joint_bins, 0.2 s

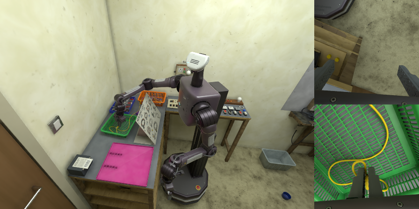R joints 74 32 -85 59 -70 -13 74, 627 -235 870, 17 2 -99, -63 77 -9, 6. L joints -17 0 20 120 25 -105 -43, 324 369 840, 0 0 -100, 0 100 0, 110. Torso joints 776. Base. Camera 469 775 1818, -16 -79 -59, -98 19 0

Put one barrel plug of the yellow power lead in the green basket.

126 107 121 88 128 119 137 1 128 128 128 128 128 128 128 255 128 128 128 128
